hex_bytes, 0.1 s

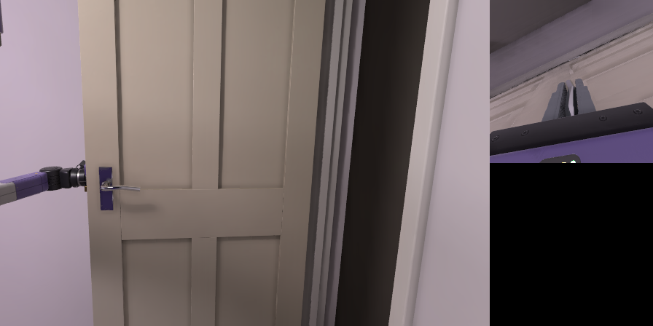R -410 295 1223, 99 -3 15, 0 -98 -20, 17. Camera 1319, 1 19 98, 100 -4 0

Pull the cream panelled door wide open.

8557ED8067FD7D37F4FEE
